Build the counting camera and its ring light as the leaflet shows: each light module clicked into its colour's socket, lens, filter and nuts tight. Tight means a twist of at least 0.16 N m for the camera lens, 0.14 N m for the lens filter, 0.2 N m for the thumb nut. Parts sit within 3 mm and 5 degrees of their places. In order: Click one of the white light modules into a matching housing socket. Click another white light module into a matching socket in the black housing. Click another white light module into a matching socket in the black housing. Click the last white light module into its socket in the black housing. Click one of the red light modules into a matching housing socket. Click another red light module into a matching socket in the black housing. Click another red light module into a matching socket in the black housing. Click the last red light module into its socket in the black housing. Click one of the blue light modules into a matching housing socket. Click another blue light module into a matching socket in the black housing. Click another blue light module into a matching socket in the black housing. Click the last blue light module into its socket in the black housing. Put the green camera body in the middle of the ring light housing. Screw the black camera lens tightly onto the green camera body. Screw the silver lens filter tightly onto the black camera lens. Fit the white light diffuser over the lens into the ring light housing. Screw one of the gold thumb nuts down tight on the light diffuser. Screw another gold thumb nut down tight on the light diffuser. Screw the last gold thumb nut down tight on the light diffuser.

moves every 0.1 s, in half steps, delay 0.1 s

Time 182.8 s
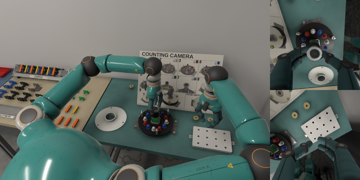C541 R559663383500600500572500430013t500485646i512515646m488515647e564615308 L508666409500600500437500422033t500525645i512475647m488475646e439619435

L501502502501616502500
L499502503501616502500
L499502503500608500500
L498502501500570500500
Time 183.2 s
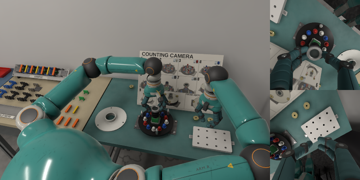C541 R559663383500600500572500430013t500485646i512515646m488515647e564615308 L508667409500600500400500495033t500525645i512475647m488475646e439621435

hold
hold
hold
Lt500495499i500504499m500504499
L500500500500494500500t500501500i500501500m500501500
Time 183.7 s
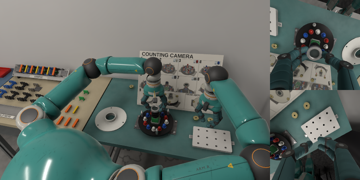C541 R559663383500600500572500430013t500485646i512515646m488515647e564615308 L508667409501600500400501506034t500525645i512475647m488475646e439622435

L500500500500476500500t500502500i500499500m500499500
L500502500500452500500t500502500i500497500m500497500e497488499
L500502500500420500500t500503500i500496500m500496500
L500500500500396500500t500505500i500495500m500495500
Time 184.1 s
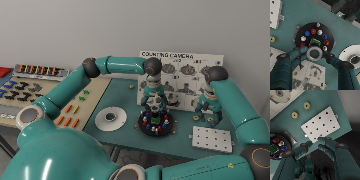C541 R559663383500600500572500430013t500485646i512515646m488515647e564615308 L508667409500600500404500472040t500528645i512472647m488472647e439620435

L502500499500386500500
L502498499499384498500
L501498497499384498500
L500500500500384500500
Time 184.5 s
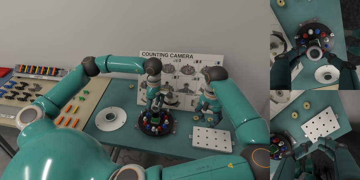C541 R559663383500600500572500430013t500485646i512515646m488515647e564615308 L508667409500600500458500409047t500532645i512468647m488469647e438618434

L502500499500386500500
L502500499500386500500
L500500500500384500500
L501500502502382499500e498484497
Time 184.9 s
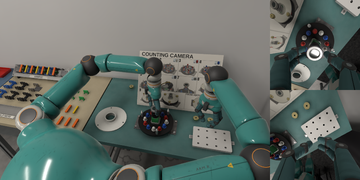C541 R559663383500600500572500430013t500485646i512515646m488515647e564615308 L508667409500600500540500409047t500533645i512468647m488468647e439616434

L503500501502384499500
L500500500499384498500
L500500500499384498500
L501498502500384500500e499480494
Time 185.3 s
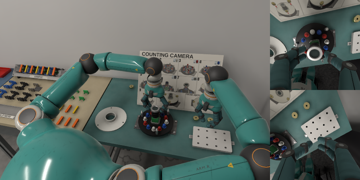C541 R559663383500600500572500430013t500485646i512515646m488515647e564614308 L508667409500600500596500471047t500533645i512468647m488468647e438613433

L501500502500384500500
L501500502500384500500
L498500501500384500500
L498500501499384498500
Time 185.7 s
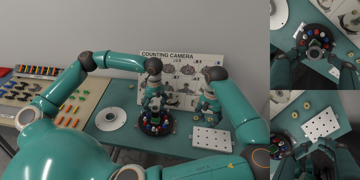C541 R559663383500600500572500430013t500485646i512515646m488515647e564615308 L508667409500600500584500554047t500533645i512468647m488468647e438610432

L498500501499386498500
L500500500500384500500
L500500500500384500500e498474489
L500498500500392500500
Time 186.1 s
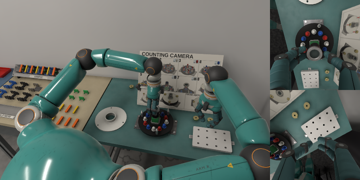C541 R559663383500600500572500430013t500485646i512515646m488515647e564615308 L508667409500600500515500599047t500533645i512468647m488468647e437605431

L498498501500432500500
hold
L500500500500496500500
hold
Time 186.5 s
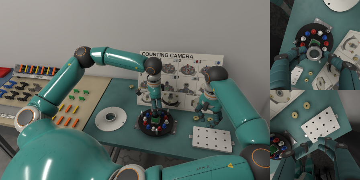C541 R559663383500600500572500430013t500485646i512515646m488515647e564615308 L508667409500600500485500599047t500533645i512468647m488468647e436604430

hold
L500500500500502500500t500496500i500505500m500504500
Lt500495500m500505500
L500502500500502500500t500495500i500505500m500505500
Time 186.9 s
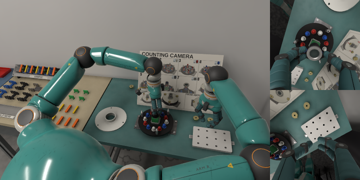C541 R559663383500600500572500430013t500485646i512515646m488515647e564615308 L508667409500600500485500599041t500530645i512471647m488471647e436604430

L500502500500506500500t500495500i500505500m500505500
L500500500500524500500t500495500i500506500m500505500
L500500500500546500500t500498499i500502499m500502499
L500500500500576500500t500492497i500506498m500506498
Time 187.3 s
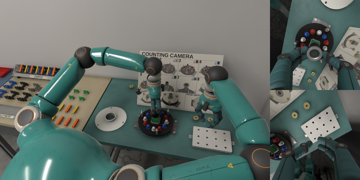C541 R559663383500600500572500430013t500485646i512515646m488515647e564615308 L508667409500600500503500600036t500527646i512474647m488474647e436605431

L502500499500600500500t500486495i500511497m500510497
L502500499501612502500t500484495i500512497m500512497
L502500499501614502500t500484495i500513496
L500500500500614500500m500512496
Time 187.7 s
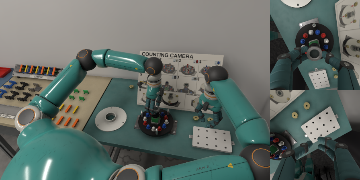C541 R559663383500600500572500430013t500485646i512515646m488515647e564615308 L508667409500600500573500569033t500525645i512475646m488475646e437609432

L500500500500616500500
L500500500500616500500m500512497
L500500500500614500500e506510501
L499500498501614502500
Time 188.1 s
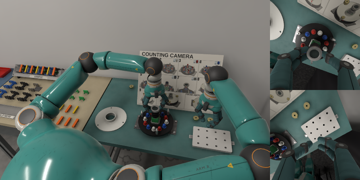C541 R559663383500600500572500430013t500485646i512515646m488515647e564615308 L508667409500600500600500491033t500525645i512475646m488475646e438612433

L499500498500614500500
L499500498500614500500
L497500499500612500500
L500500500501596502500
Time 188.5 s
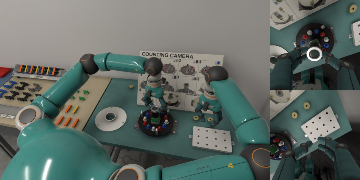C541 R559663383500600500572500430013t500485646i512515646m488515647e564615308 L508667409501600500560499420033t500525645i512475646m488475646e438615434

L500500500501576502500
L500500500500566500500
L498500501500566500500
L498500501500566500500
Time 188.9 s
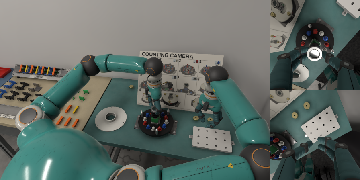C541 R559663383500600500572500430013t500485646i512515646m488515647e564615308 L508667409500600500511500401033t500525645i512475646m488475646e439617434

L498500501500566500500
L500500500500564500500
L500500500500564500500e501500502
L498500501500566500500
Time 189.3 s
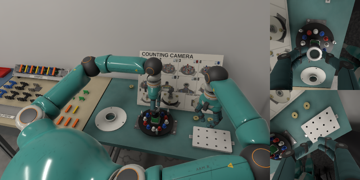C541 R559663383500600500572500430013t500485646i512515646m488515647e564615308 L508667408500600500464500407033t500525645i512475646m488475646e439618434

L498500501500566500500
L498500501501566502500
L500500500501562502500
L500500500500494500500
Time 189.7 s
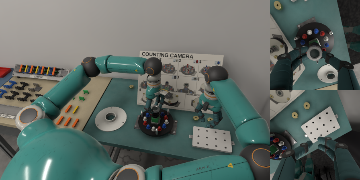C541 R559663383500600500572500430013t500485646i512515646m488515647e564615308 L508667409500600500425500434033t500525645i512475646m488476646e439619434

hold
hold
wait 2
Rt500497500i500502500m500502500 Lt500487496i500511497m500510497
Rt500489500i500511500m500510500 Lt500494499i500504499m500504499
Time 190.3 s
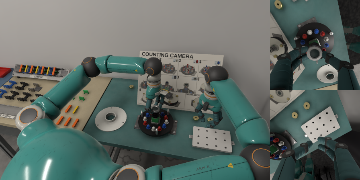C541 R559663383500600500572500430014t500484646i512515646m488516647e564615308 L508667409500600500434500424033t500525645i512475646m488476646e439619434

Rt500481500i500519500m500519500 Lt500501500i500499500m500499500
R498496501t500476500i500524500m500524500 L500496500t500502500i500498500m500498500
R495482503t500476500i500524500m500524500 L497482502t500503500i500497500m500497500
R484468505 L492468510500498500500t500503500i500496500m500496500
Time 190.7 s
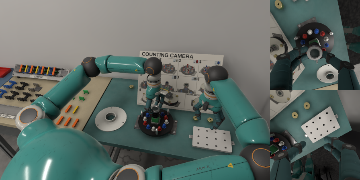C541 R559661383500600500572500430064t500459646i512540647m488539647e564614309 L507665409500600500435500424038t500528645i512472646m488474646e439618434

R451470519500498500500 L473466533500492500500t500505500i500494500m500494500
R414482532 L451472557500486500500t500505500i500496500m500495500
R392492542500496500500m500502500 L433480577500478500500
R382496545500496500500e484486569 L425488587500474500500
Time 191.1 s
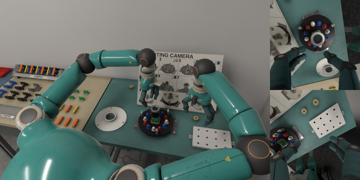C541 R543657389500600500573500431080t500451646i512548647m488548647e563612317 L498659420500600500443500418048t500533645i512468646m488468646e428616440

R379500547500494500500e479486577 L422490591500474500500m500499500
R380500546e472486583 L422490591498474501500
R380500546501496502500e465490588 L422490591498474501500
R379502545499494503500e456486589 L422490591500474500500
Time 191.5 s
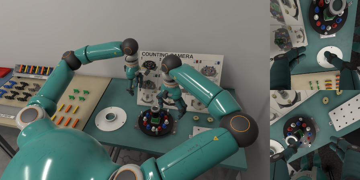C541 R517657398501600500575499434081t500450646i512548647m488548647e557609335 L481657439500600499460500408049t500534645i512468646m488467646e409616448

R379500545501494502500e447486589 L424490590500474500500
R379498547501496502500 L424490590501472502500
R380500546501496502500 L422490591501472502500
R380500546500494500500 L424488590500474500500
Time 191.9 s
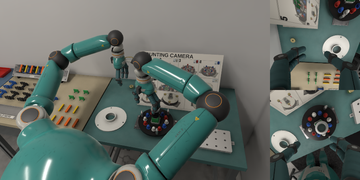C541 R491657408500600500577500437081t500450646i512548647m488548647e543607355 L464655459500600500479500402049t500534645i512468646m488467646e393616450

R379500545500494500500 L427490583500476500500e445494499
R379500545501494502500 L433492577501478502500e456494497
R382506545 L448494561501486502500e473496498
R385516543501496502500 L466496540500494500500e480500498
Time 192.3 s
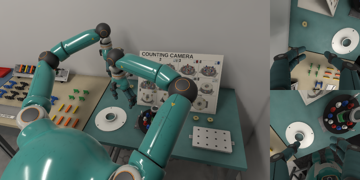C541 R465657417500600500580500440081t500450646i512548647m488548647e523606371 L450653475500600499494499400049t500534645i512468646m488467646e384616450

R401548538500494500500 L484498519
R422580530502494499500 L494498506
R456604516503496501500
R483606506
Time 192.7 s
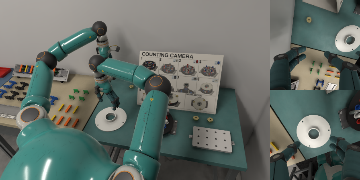C541 R448672423501600500582499443081t500450646i512548647m488549647e509613380 L448653477500600499495499400049t500534645i512468646m488467646e382616450

R498586501501498502500
R502558499
R500528500
hold
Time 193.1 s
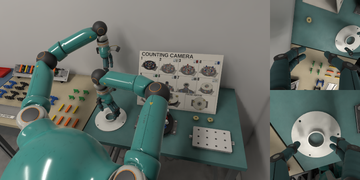C541 R447686423500600500582500443081t500450646i512548647m488549647e509621381 L448653477500600500495500400049t500534645i512468646m488467646e382616450

hold
hold
R503510498t500505500i500495500m500496500
R502520496
R502524496i500495500m500496500
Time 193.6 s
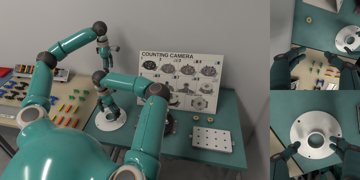C541 R448688423500600500582500443074t500454646i512545647m488546647e510622381 L448653477500600500495500400049t500534645i512468646m488467646e383616450

R499520498t500502500i500495500m500495500
R500514500t500502500i500495500m500495500
R501508502i500495500m500495500
Rt500504500i500495500m500495500
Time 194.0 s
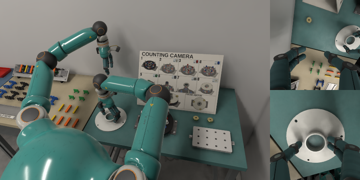C541 R448691423500600500582500443067t500456646i512539647m488541647e510624382 L448653477500600500495500400049t500534645i512468646m488467646e383616450

Rt500504500i500495500m500495500
Rt500504500i500495500m500495500
Rt500505500i500495500m500495500
Rt500505500i500499500m500495500
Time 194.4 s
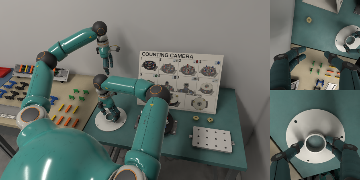C541 R448691423500600500582500443056t500461646i512534647m488535647e510624382 L448653477500600500495500400049t500534645i512468646m488467646e383616450

Rt500505500i500501500m500495500
Rt500504499i500496499m500497499
Rt500515497i500488498m500489498
Rt500525493i500480496m500481495
Rt500528491i500479495m500478494
Rt500529491i500478494m500477494
hold
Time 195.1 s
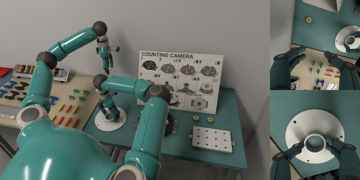C541 R448691423500600500582500443050t500465645i512532646m488533646e510624382 L448653477500600500495500400049t500534645i512468646m488467646e383616450

hold
R500494500
R499478498
R500458500500496500500
R500428500500484500500e500458493 L500500500
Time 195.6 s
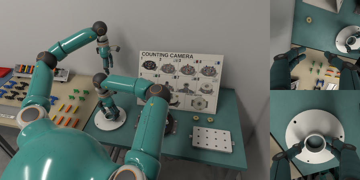C541 R448687423500600500583500444050t500465645i512532646m488533646e510621381 L448653477500600500495500400049t500534645i512468646m488467646e383616450

R502400499500470500500e497442488
R514382496500462500500e506440482
R532384492500456500500
R566408485500454500500
